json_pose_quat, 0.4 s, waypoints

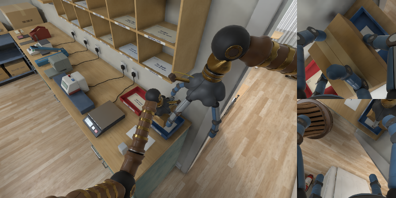R 477 -163 457, 6 11 -99, 56 -83 -5, 195, tips 0 -110 179, 109 0 179, 0 109 179, -109 0 179. L 743 -108 129, 37 -32 -87, -71 -71 -4, 124, tips 0 62 179, 72 0 179, -1 -81 184, 26 0 113. Camera 118 -2 896, 69 1 -72, 2 -100 0
{"right": {"position": [0.477, -0.163, 0.457], "rotation": [0.041, -0.955, -0.289, -0.046], "gripper": 0.195, "thumb": [0.000, -0.110, 0.179], "index": [0.109, 0.000, 0.179], "middle": [0.000, 0.109, 0.179], "ring": [-0.109, 0.000, 0.179]}, "left": {"position": [0.743, -0.108, 0.129], "rotation": [0.080, 0.892, -0.374, 0.241], "gripper": 0.124, "thumb": [0.000, 0.062, 0.179], "index": [0.072, 0.000, 0.179], "middle": [-0.001, -0.081, 0.184], "ring": [0.026, 0.000, 0.113]}}

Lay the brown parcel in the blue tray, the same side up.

{"left": {"position": [0.743, -0.107, 0.093], "rotation": [0.085, 0.891, -0.373, 0.245], "gripper": 0.109, "thumb": [0.000, 0.045, 0.175], "middle": [0.000, -0.057, 0.184], "ring": [0.025, 0.000, 0.114]}}
